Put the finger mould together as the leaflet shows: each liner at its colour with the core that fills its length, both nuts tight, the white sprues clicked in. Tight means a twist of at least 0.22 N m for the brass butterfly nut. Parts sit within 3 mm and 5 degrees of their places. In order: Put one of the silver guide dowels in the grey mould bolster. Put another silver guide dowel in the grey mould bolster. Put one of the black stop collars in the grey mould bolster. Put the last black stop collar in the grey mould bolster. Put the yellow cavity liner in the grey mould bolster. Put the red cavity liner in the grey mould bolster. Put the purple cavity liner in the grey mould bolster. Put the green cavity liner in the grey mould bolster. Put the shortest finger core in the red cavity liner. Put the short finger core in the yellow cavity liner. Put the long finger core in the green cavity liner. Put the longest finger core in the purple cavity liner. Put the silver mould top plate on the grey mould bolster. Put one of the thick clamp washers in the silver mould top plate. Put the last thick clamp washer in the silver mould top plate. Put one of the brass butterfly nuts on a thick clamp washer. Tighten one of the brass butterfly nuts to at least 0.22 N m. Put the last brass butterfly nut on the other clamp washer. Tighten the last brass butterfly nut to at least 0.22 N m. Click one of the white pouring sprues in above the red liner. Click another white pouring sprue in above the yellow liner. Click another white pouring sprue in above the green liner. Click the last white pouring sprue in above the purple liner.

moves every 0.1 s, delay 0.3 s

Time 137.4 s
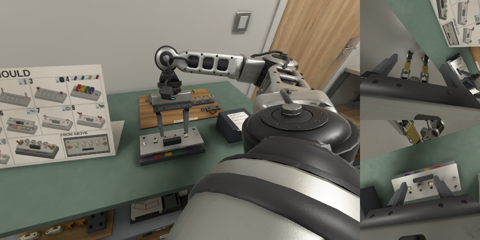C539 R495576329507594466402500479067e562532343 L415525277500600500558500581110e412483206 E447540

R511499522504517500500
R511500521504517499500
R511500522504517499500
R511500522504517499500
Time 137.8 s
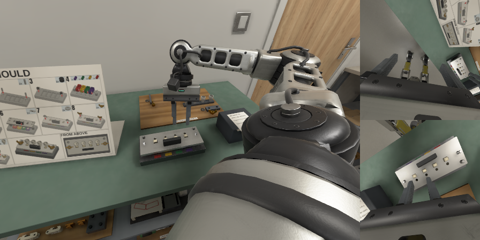C539 R501575341498596472400500507032e572528337 L415525277500600500558500581110e412483206 E447540

R511500522504517499500
R511500523504517499500
R511500523504517498500
R512501523504517498500
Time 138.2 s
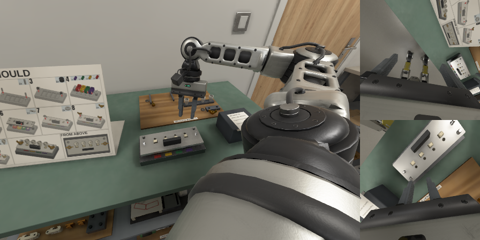C539 R505575350493597478405500530032e575526335 L415525277500600500558500581110e412483206 E447540

R513501523504517498500
R514501522503517497500
R514501522503517497500
R513500522503517497500
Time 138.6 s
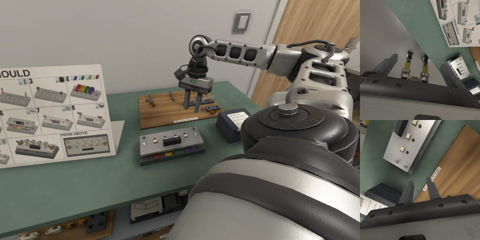C539 R511575361491599487418500557032e579524332 L415524277500600500558500581110e412483206 E447540

R513500522503517497500
R513503522503517497500
R513505522503517497500
R512507522502517496500
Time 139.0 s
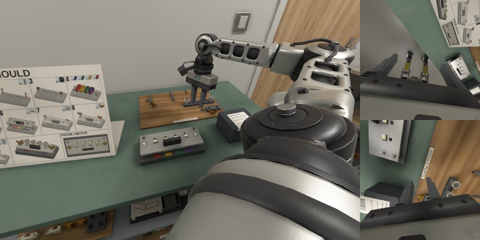C539 R517575371492599493436501577032e579524332 L415524277500600500558500581110e412483206 E447540

R511508521502517496500
R511511519502517496500
R511514518502515497500
R508519516501511498500
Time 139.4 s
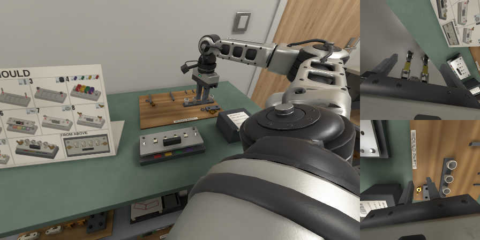C539 R522578380496600497455501589032e578524333 L415524277500600500558500581110e412483206 E447540

R505522512500506499500
R503517506500502499500
R502510502
hold
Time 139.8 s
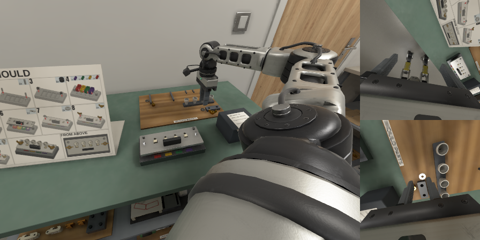C539 R526585388500600499474501597032e575526335 L415524277500600500558500581110e412483206 E447540

hold
R500500500
hold
hold
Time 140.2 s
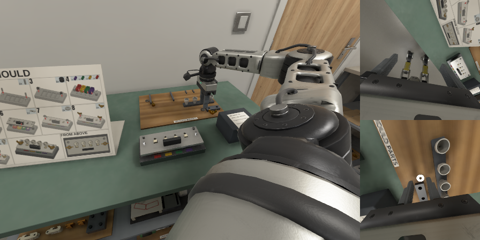C539 R526589389500600500475501597032e574527336 L415524277500600500558500581110e412483206 E447540

R500504500
R500509500
R500514500
R499516500
R499512500
R500506501
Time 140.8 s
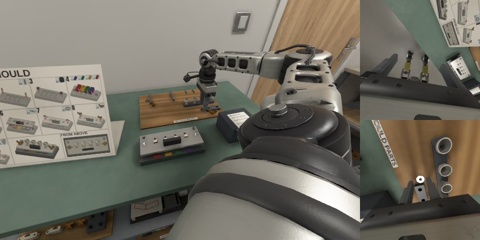C539 R527593389500600499475501597032e574527336 L415524277500600500558500581110e412483206 E447540

R500502501
hold
hold
R500502500500500500477
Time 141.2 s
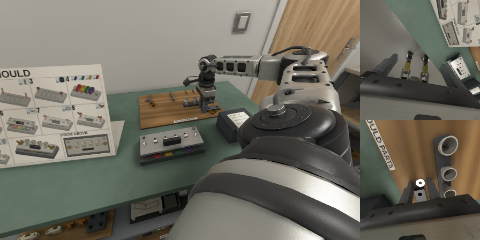C539 R526596389500600500475500597032e574527336 L415524277500600500558500581110e412483206 E447540

hold
R501502500
hold
hold
hold
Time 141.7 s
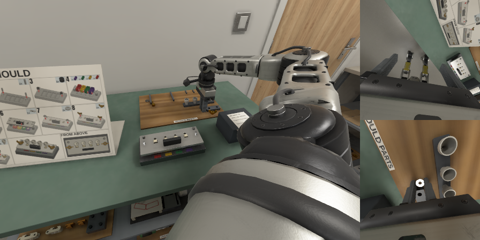C539 R526596389500600500475500597020e574527336 L415525277500600500558500581110e412483206 E447540

R500495500
R499487498
R496477495500499500500
R492472490500498500500
R486475485500495500500
R480480481500492500500
R475485476500490500500
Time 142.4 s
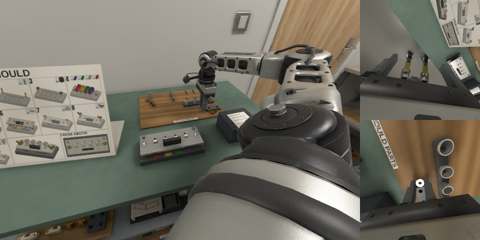C539 R525590388500600500474500597020e574526336 L415524277500600500558500581110e412483206 E447540

R472490471500488500500
R469494466499487500500
R467497463499486500500
R466499463500486500500
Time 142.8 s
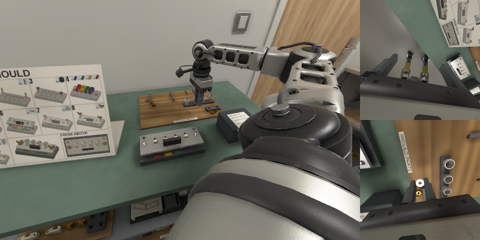C539 R516580378500600501461499592020e574526336 L415524277500600500558500581110e412483206 E447540

R464500463500486500500
R463499463499485500500e477510513 Le500500499
R464498463499485500500
R465500463500485500500
